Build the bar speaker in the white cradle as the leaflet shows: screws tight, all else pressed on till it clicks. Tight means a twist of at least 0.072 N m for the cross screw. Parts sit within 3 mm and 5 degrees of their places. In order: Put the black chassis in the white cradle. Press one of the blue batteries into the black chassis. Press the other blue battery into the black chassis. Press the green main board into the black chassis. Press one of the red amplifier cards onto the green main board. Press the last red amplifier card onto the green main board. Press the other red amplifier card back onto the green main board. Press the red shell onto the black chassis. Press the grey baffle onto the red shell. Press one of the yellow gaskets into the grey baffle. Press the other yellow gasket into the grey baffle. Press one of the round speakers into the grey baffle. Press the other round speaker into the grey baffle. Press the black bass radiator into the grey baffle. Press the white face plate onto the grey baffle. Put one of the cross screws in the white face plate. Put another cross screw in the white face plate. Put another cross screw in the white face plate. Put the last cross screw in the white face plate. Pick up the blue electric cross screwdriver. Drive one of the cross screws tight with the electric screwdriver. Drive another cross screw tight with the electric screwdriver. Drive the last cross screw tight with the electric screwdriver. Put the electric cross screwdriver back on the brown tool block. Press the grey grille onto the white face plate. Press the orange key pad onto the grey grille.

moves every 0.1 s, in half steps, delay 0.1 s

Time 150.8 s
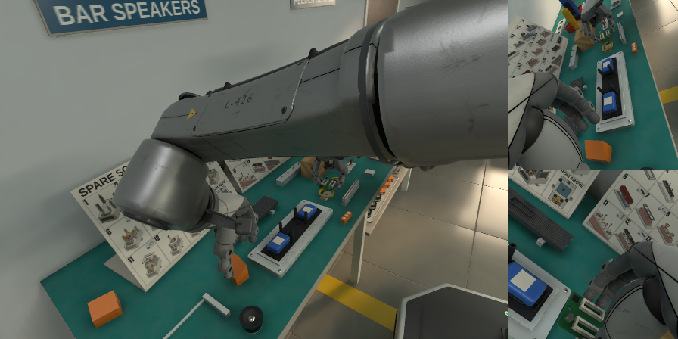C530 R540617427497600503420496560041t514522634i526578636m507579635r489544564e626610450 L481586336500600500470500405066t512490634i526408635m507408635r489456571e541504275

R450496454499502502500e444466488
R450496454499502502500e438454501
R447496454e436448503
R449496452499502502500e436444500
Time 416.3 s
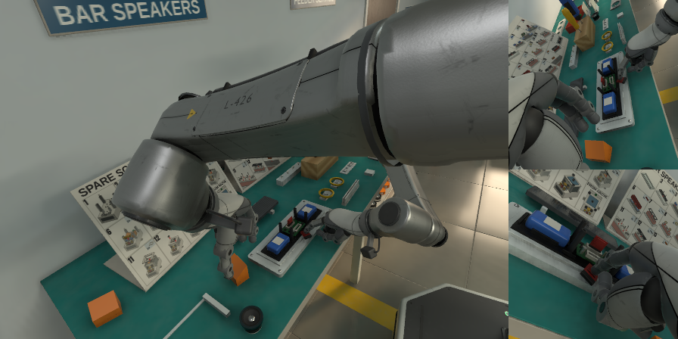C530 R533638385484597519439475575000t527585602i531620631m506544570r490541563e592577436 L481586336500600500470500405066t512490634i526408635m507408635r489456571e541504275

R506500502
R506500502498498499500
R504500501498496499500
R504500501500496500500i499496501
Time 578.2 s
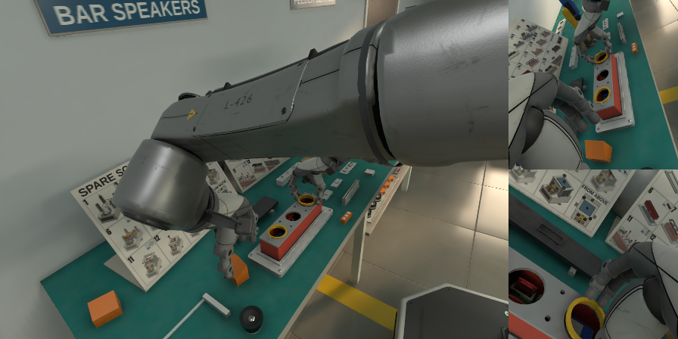C530 R524620417498600501422498563048t513518634i525582635m507582636r489544567e588545475 L481586336500600500470500405066t512490634i526408635m507408635r489456571e542504275

hold
Rt500499500i500501500m500501500
Ri500501500m500501500
Rt500497500i500503500m500503500
Rm500503500
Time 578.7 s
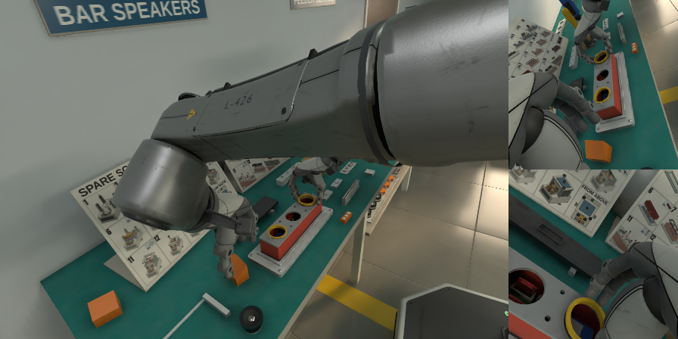C530 R524620417498600501422498563051t513516634i525584635m507584636r489544567e588545475 L481586336500600500470500405066t512490634i526408635m507408635r489456571e542504275

Rm500503500r500500502
Ri500501500r500499503
Rr500499504
Rt500501500
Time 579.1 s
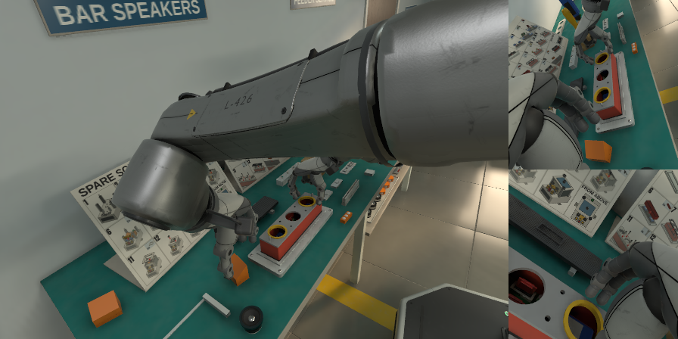C530 R524620417498600501422498563056t513514634i525586635m507587636r489543570e588545475 L481586336500600500470500405066t512490634i526408635m507408635r489456571e542504275

hold
hold
R500492500
R500488500t500502500i500499500m500498500
R503490500t500501500
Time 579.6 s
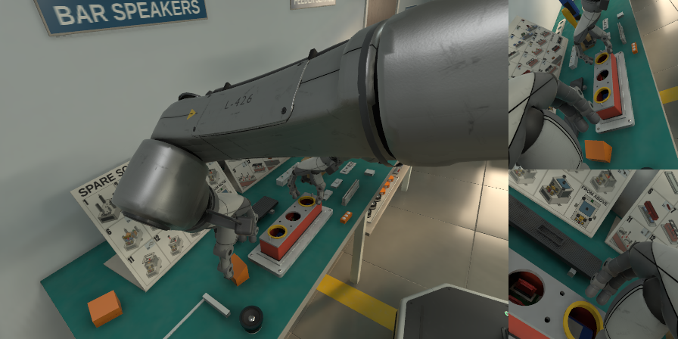C530 R523619417498600501422498563054t513516634i525586635m507586636r489543571e588544475 L481586336500600500470500405066t512490634i526408635m507408635r489456571e542504275

R503494500t500504499i500498500m500498499r500500499
Rt500501500i500499500m500498500r500500501
Rm500499500r500500501
Rt500503500i500499500m500498500r500500499
Rt500501500r500501500
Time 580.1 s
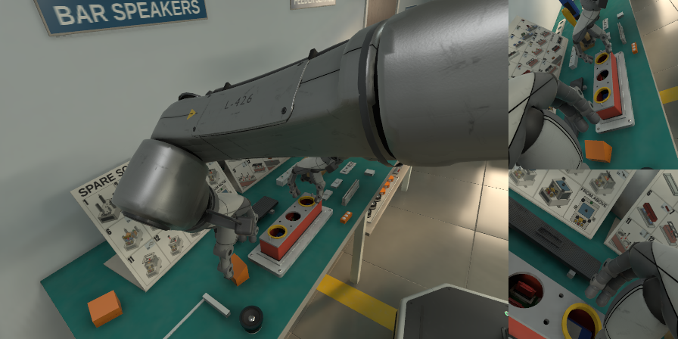C530 R523619417498600501422498563048t513519634i525584635m507583635r489544571e588544475 L481586336500600500470500405066t512490634i526408635m507408635r489456571e542504275

Rt500501500
Rt500503500i500498500m500498500r500500499
Ri500497500m500497500r500499500
Rt501504500i500495500m500495500
Rt501504500i500495500r500500501
Rt500499500i500501500m500499500
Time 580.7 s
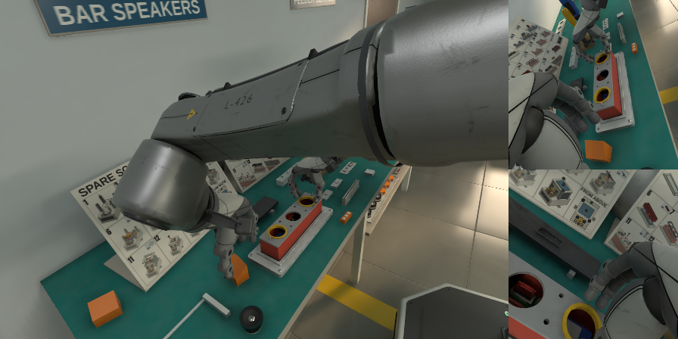C530 R523619417498600501422498563040t514523634i525580635m507578635r489543571e588544475 L481586336500600500470500405066t512490634i526408635m507408635r489456571e542504275

Rt500503500i500499500m500499500r500501499
Rt500501500r500501500
Ri500499500r500499500
Rt500503500i500498500m500498500r500500498
Rt500502500i500498500m500497500r500499500
R502500501t500501500i500499500m500499500r500500501
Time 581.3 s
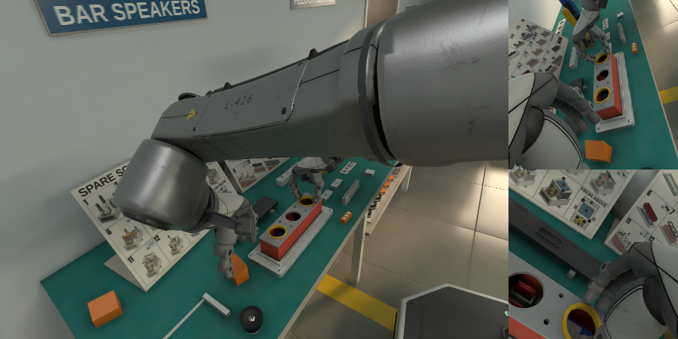C530 R523619417498600501422498563034t515526634i525577635m507575635r489543570e588544475 L481586336500600500470500405066t512490634i526408635m507408635r489456571e542504275

Rt500503500i500499500m500498500r500500499
R503500500t500501500i500498500m500499500r500500501
R503502500t500503500i500499500m500498500r500501500
R504504501t500499500i500498500m500501500r500500501
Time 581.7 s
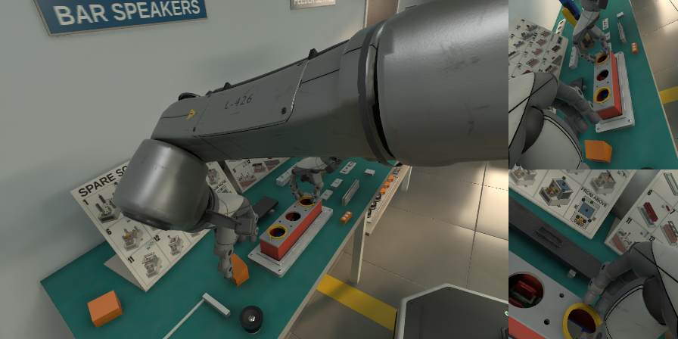C530 R523619417498600501422498563030t515528634i525575635m507573635r489543571e588544475 L481586336500600500470500405066t512490634i526408635m507408635r489456571e542504275

R504504501t500499500m500501500
R504504501
R502506501
R502508501
R504510501t500498501
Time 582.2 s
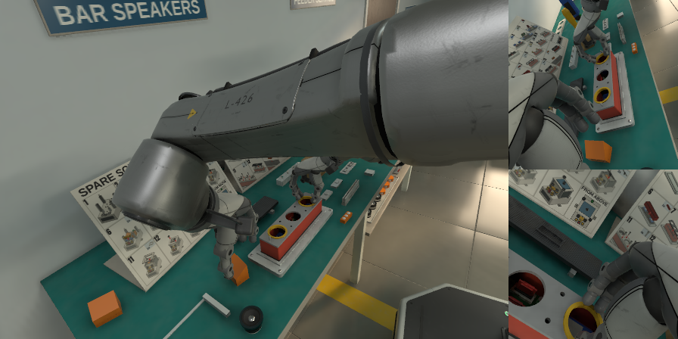C530 R523620417498600500422498563030t515528634i525574635m507574635r489543571e588545475 L481586335500600500470500405066t512490634i526408635m507408635r489456571e541504275

R504512501t500498501
R503514500t499497501
R504516501
R504518501t499496501
R504520501
hold
Rt499495501m500499500
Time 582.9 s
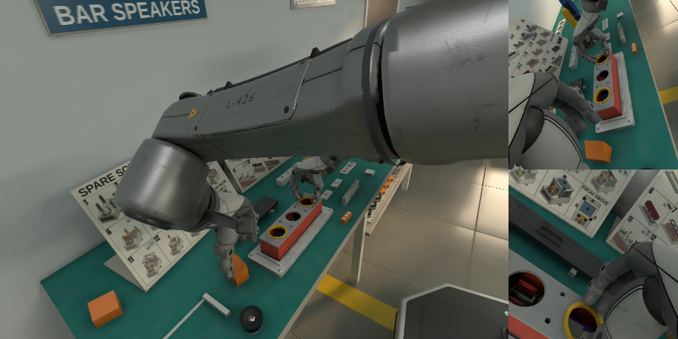C530 R523620417499600500422499563029t515529634i525574635m507574635r489543571e589545475 L481586335500600500470500405066t512490634i526408635m507408635r489456571e541504275

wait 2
R504506501t499494501i500501500m500500501
R504492501t499492501i500503500m500502500e497490497
R506470505t498491501m500503500e497476503
R512450511t499496501e501468514
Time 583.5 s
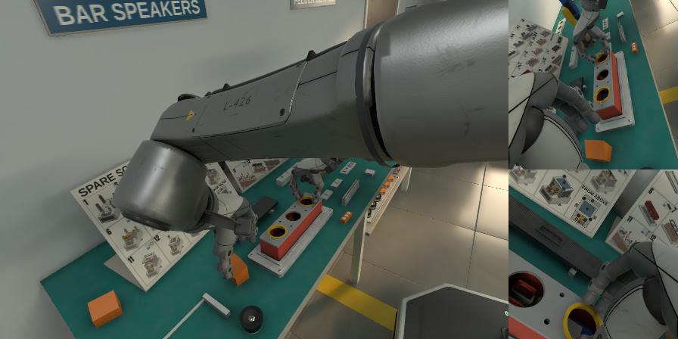C530 R523617417499600500422499563038t514522635i525576635m507576635r489543571e588543476 L481587336501600500470500405066t512490634i526408635m507408635r489456571e541504275

R533456529t500501500i500501500m500502500e514474536
R551472550i500502500m500502500e529482555
R562486565t500501499m500502500e541488568
R568494571t500501499e549490572
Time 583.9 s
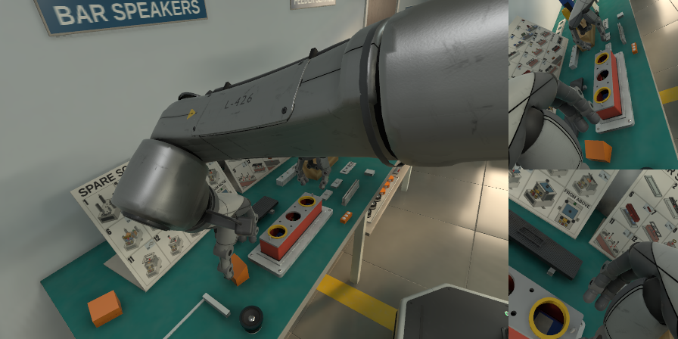C530 R532611427498600501422498563040t514522634i525578635m507579635r489543571e594538487 L481586336500600500470500405066t512490634i526408635m507408635r489456571e541504275

R571498570t500499499i500502500m500502500e553492570
R571496570e558490570
R573498572t500497500i500502500m500502500e564492567
R571496573i500502500m500502500e570490566
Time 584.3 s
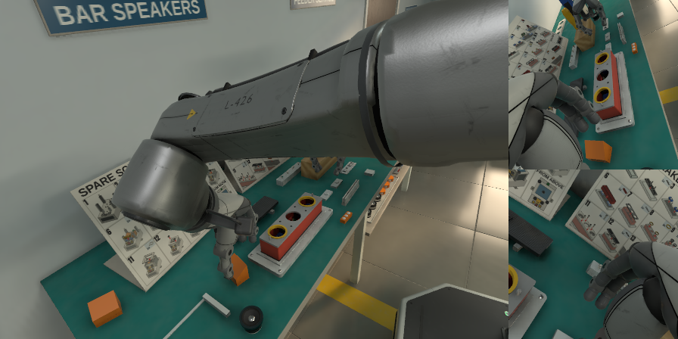C530 R547610442498600501422498563043t514521634i525580635m507581635r489543571e607536503 L481586335501600500470500405066t512490634i526408635m507408635r489456571e542504275

R572498576t500498500i500502500m500502500e575488563
R572500576t500498500i500502500e580488560
R569498573t500498500i500502500m500502500e583486554
R570502572e588488551
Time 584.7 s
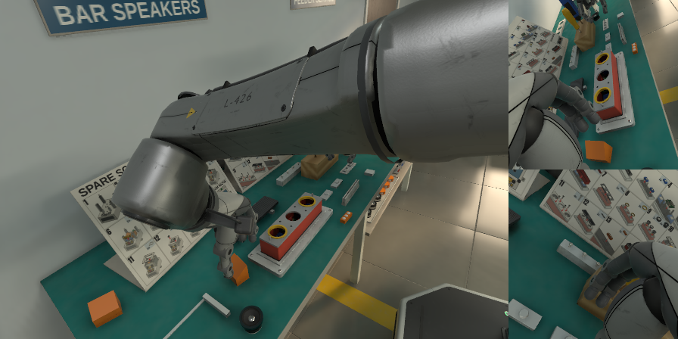C530 R562610458498600501422498563048t513519634i525583635m507583635r489543571e625533516 L481586336501600500470500405066t512490634i526408635m507408635r489456571e541504275

R566502574t500498500i500502500m500502500e592486546
R566504576e595482541
R565504578t500497500i500503500m500502500e603478537
R565504578t500498500i500501500e604478530
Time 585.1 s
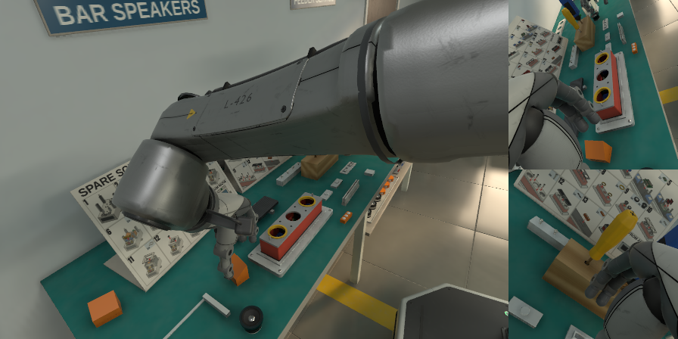C530 R576611475498600501422498563052t513517634i525585635m507585635r489543571e646530526 L481586336501600500470500405066t512490634i526408635m507408635r489456571e541504275

R563502577t500497500i500502500m500503500e605476523
R563502577t500499500m500501500e604474514
R562504578t500498500i500503500m500502500e604472509
R559506578i500502500e597470502
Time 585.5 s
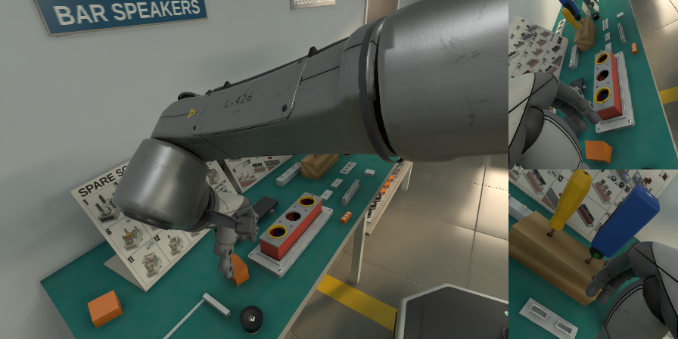C530 R590611494498600501422498563057t513514634i525588635m507588635r489543571e670524530 L481586336501600500470500405066t512490634i526408635m507408635r489456571e541504275

R542510579t500497500i500502500m500503500
R521514579
R492518573
R472518563
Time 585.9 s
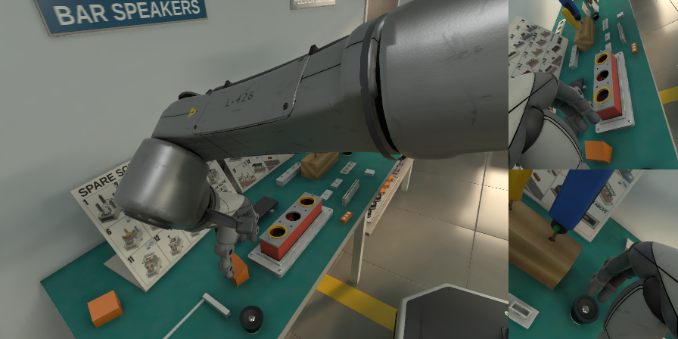C530 R593614508498600501422498563061t512512634i525589635m507590635r489543571e682520530 L481586336500600500470500405066t512490634i526408635m507408635r489456571e541504275

R464522551
R466522542
R478530528
R488536516e475520502
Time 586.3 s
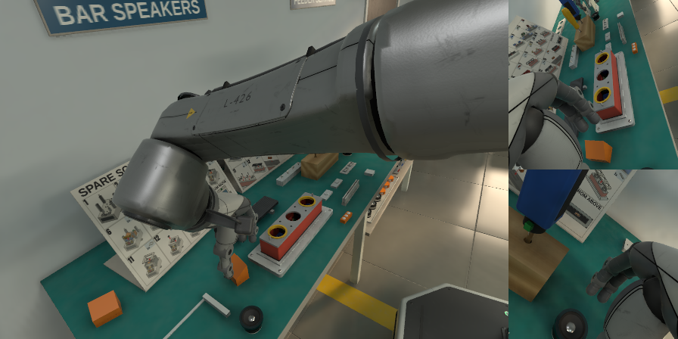C530 R586620518499600500422499563062t512512634i525589635m507590635r489543571e677523530 L481586336500600500470500405066t512490634i526408635m507408635r489456571e541504275

R496534505
R499528502
R501522498
R501516498
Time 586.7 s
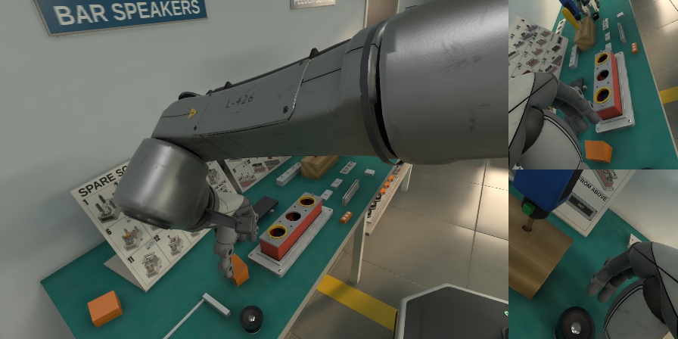C530 R585627519499600501422498563062t512512634i525589635m507590635r489543571e675527530 L481586336500600500470500405066t512490634i526408635m507408635r489456571e542505275

R501508498
hold
hold
hold
R503504500
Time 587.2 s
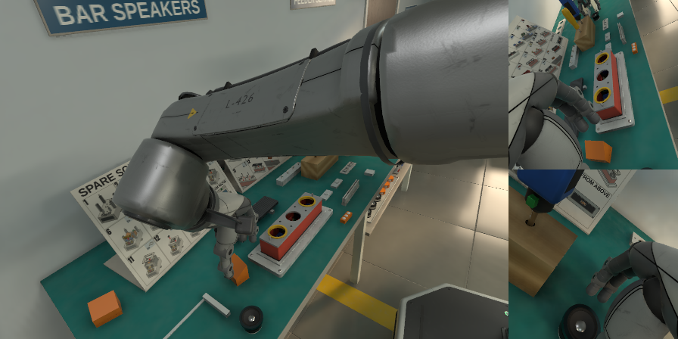C530 R585628518498600501422498563062t512512634i525589635m507590635r489543571e674528530 L481586336500600500470500405066t512490634i526408635m507408635r489456571e542505275

R504510501
R503514503
R502514501
R503512500
